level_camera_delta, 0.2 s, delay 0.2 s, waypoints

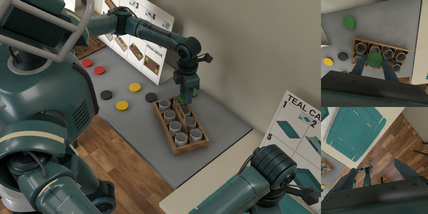R 201 781 399, 0 100 0, 8 0 -100, 110. L 96 992 994, 0 100 0, 32 0 -95, 47. Base. Camera 1124, 1 73 69, 100 -1 0

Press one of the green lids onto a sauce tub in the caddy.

R500500500 L501525499499500501496 B500500500
